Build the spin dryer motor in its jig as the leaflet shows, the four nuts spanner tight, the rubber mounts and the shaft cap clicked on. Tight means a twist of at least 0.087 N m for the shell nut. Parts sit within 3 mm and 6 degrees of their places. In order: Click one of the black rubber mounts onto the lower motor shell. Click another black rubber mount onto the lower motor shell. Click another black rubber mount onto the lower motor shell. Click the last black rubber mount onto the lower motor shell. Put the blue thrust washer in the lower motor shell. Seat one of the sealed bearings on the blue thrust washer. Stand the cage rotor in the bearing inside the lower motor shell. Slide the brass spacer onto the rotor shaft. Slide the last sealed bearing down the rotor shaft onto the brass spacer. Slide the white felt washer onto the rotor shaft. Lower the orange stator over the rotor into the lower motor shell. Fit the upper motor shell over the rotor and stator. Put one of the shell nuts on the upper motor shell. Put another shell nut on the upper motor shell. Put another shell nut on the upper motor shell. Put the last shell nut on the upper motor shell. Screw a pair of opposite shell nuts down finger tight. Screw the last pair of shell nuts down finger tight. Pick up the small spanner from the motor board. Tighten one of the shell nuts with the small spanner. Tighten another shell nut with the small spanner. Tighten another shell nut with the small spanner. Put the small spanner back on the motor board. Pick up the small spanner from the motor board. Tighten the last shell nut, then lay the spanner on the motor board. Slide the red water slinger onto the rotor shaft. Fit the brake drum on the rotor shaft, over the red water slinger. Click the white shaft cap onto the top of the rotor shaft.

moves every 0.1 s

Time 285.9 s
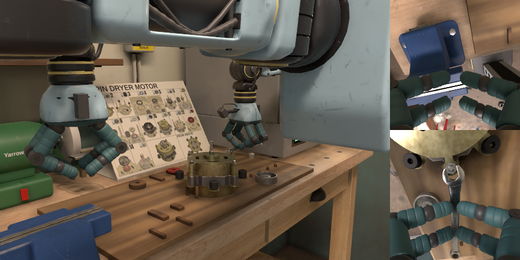C511 R529558481501600500439500580003t519491609i519510609m481509609r481491609e602492502 L455540367500600500584500554010t519513609i519487609m481487609r481513609e472488292

R498500497
hold
R500499499
hold
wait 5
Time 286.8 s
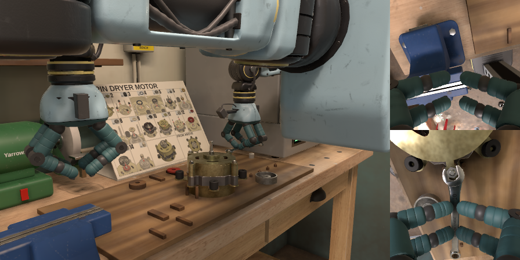C511 R528558481501600500439500579003t519490609i519510609m481509609r481491609e601492502 L455540367500600500584500554010t519513609i519487609m481487609r481513609e472488292

R502500496500508501500
R504500492500517501500
R505499490500523501500
R505499489500524501500
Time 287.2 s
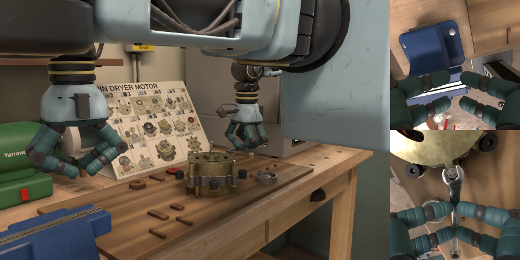C511 R530558479500600500455500589003t519490609i519510609m481509609r481491609e602492501 L455540367500600500584500554010t519513609i519487609m481487609r481513609e472488292

R504499489500524501500
R504499488500525500500
R503499488499525500500
R502500488499524500500e496499500
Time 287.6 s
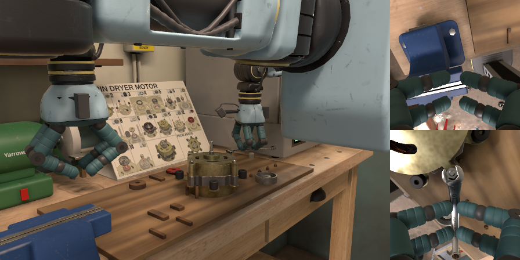C511 R531558475500600500482500598003t519490609i519510609m481509609r481491609e602493501 L455540367500600500584500554010t519513609i519487609m481487609r481513609e472488292

R501500490500520500500
R500499492500516500500
R500499494500511500500
R500500495500508500500
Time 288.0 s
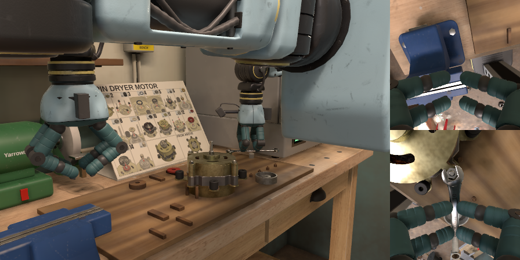C511 R531558473500600500499500600003t519490609i519510609m481509609r481491609e601492502 L455540367500600500584500554010t519513609i519487609m481487609r481513609e472488292

R499500496500507500500
R499499496500507500500
hold
R499500497500504500500
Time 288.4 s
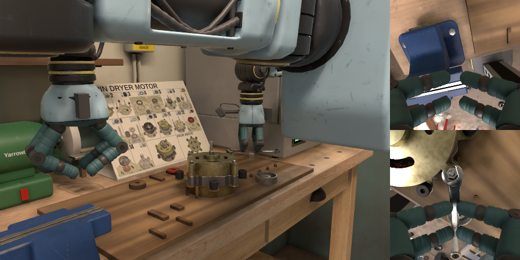C511 R531558472500600500506500600003t519490609i519510609m481509609r481491609e601493502 L455540367500600500584500554010t519513609i519487609m481487609r481513609e472488292

hold
R499500498500503501500
R499499498500503500500
R499499498500503500500t500506496m500490491
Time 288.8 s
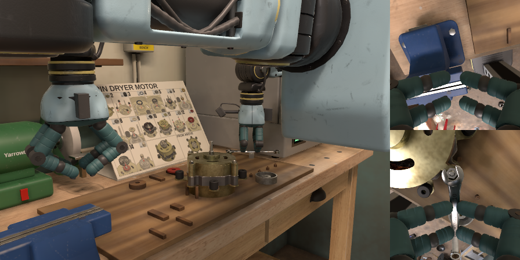C511 R531558471500600500509500600003t519490609i519510609m481509609r481491609e601493502 L455540367500600500584500554010t519513609i519487609m481487609r481513609e472488292

R499499498500504500500
R499500497500505500500
R499500497500506500500
R499499496500506500500
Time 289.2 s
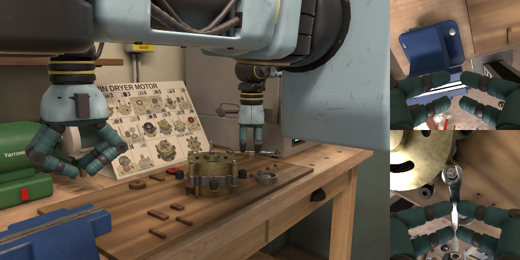C511 R531558471500600500514500599003t519490609i519510609m481509609r481491609e600493502 L455540367500600500584500554010t519513609i519487609m481487609r481513609e472488292

R499499496500506500500
R499500496500506500500
R499500497500505500500
R499500497500504500500
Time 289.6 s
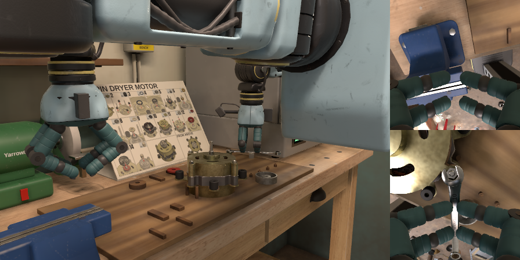C511 R531558470500600500521500598003t519490609i519510609m481509609r481491609e600493502 L455540367500600500584500554010t519513609i519487609m481487609r481513609e472488292

R499499498500503500500
R499499498500503500500
hold
R499500498500502500500
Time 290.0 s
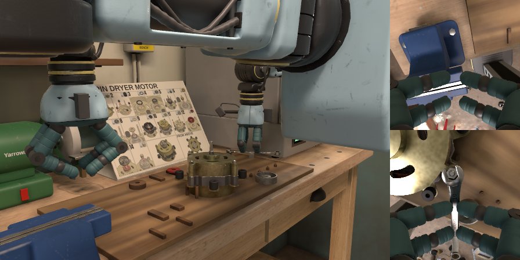C511 R531558469500600500523500597003t519490609i519510609m481509609r481491609e600493502 L455540367500600500584500554010t519513609i519487609m481487609r481513609e472488292

R499500498500504500500
R499500497500505500500
R498500497500506500500
R498500496500506500500
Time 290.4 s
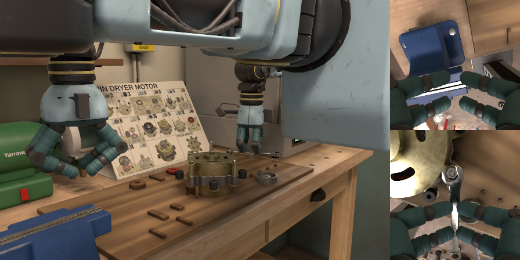C511 R531558469500600500529500596003t519490609i519510609m481509609r481491609e599493502 L455540367500600500584500554010t519513609i519487609m481487609r481513609e472488292

R498499496500507500500
R498499496500507500500
R498499496500507500500
R498500497500506500500
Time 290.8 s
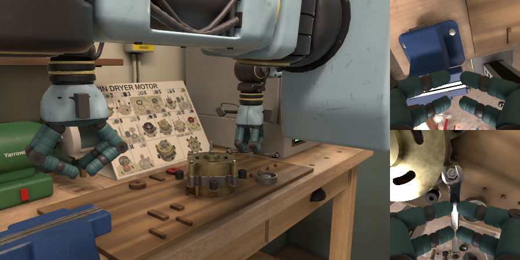C511 R531558468500600500536500593003t519490609i519510609m481509609r481491609e598494502 L455540367500600500584500554010t519513609i519487609m481487609r481513609e472488292

R498500497500505500500
hold
R499500498501503500500
hold
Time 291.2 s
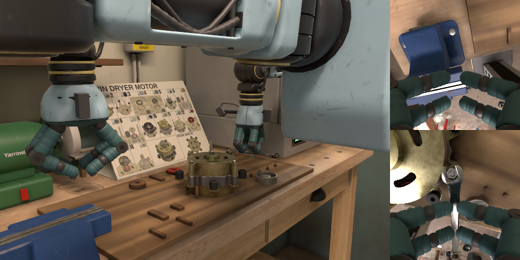C511 R530558467500600500540500592003t519490609i519510609m481509609r481491609e598494502 L455540367500600500584500554010t519513609i519487609m481487609r481513609e472488292

R499499498500502500500
R499499498500503500500
R498499498500504500500
R498500497500505500500
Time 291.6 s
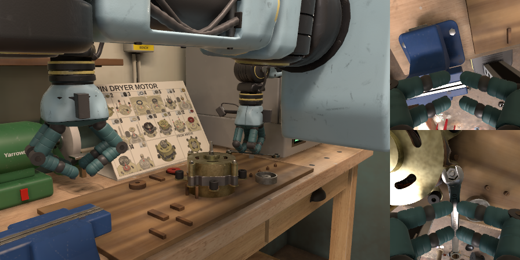C511 R530558467500600500543500590003t519490609i519510609m481509609r481491609e598494502 L455540367500600500584500554010t519513609i519487609m481487609r481513609e472488292

R498500497500506500500
R498499497500506500500
R498499497500506500500
R498499497500507500500
